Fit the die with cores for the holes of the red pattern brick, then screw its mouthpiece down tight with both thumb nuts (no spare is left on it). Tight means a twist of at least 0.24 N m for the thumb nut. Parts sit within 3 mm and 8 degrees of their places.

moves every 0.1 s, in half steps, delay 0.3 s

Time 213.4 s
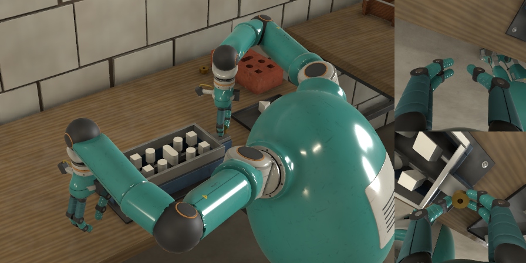C535 R524777651500600500524500597024t500478645i512519646m488520646e554730718 L446756527501600500562500579024t500521646i512480646m488480647e496711474

R500500500500578500500
R500500500500578500500
R499500502500578500500
R499500502500578500500
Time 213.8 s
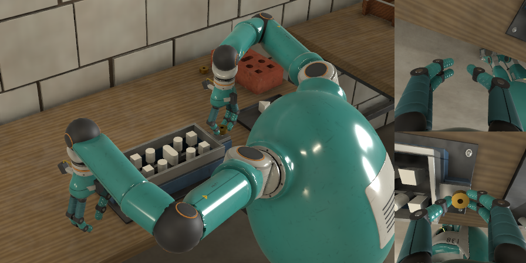C535 R524777651500600500574500568024t500478645i512519646m488520646e555729718 L446756527501600500562500579024t500521646i512480646m488480647e496711474

R500500500500578500500
R500500500500580500500
R500500500500578500500
R500500500500578500500
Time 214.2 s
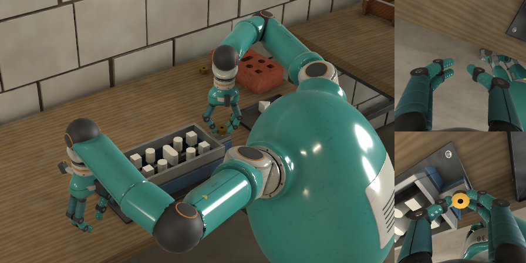C535 R524777651500600500599500516024t500478645i512519646m488520646e555727719 L446756527501600500562500579024t500521646i512480646m488480647e496711474

R500500500500578500500
R500500500500578500500
R500500500500578500500
R500500500500564500500
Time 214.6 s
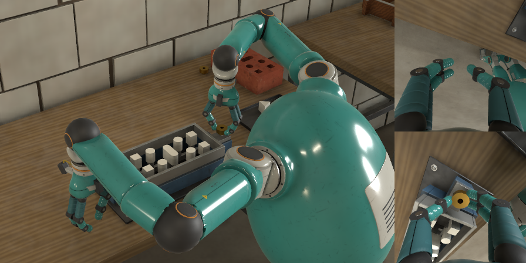C535 R524777651500600500588500452024t500478645i512519646m488520646e556725718 L446756527501600500562500579024t500521646i512480646m488480647e496711474

R500500500500534500500
hold
hold
Rt500507498i500495499m500495499e492538501
